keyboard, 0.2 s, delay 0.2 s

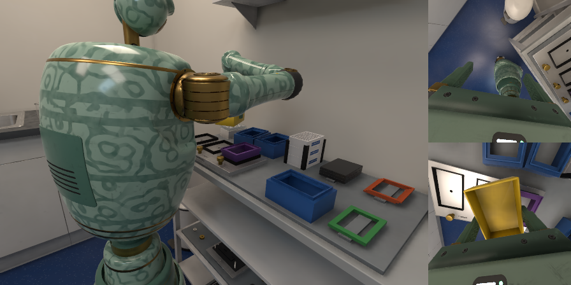R 71 208 960, 1 100 0, 90 -1 -44, 84. L -347 181 1096, 0 100 1, 96 0 -27, 110. Base. Camera 400, 0 33 94, 100 -1 0

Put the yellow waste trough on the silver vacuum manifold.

R> a34 w34 e7 x13
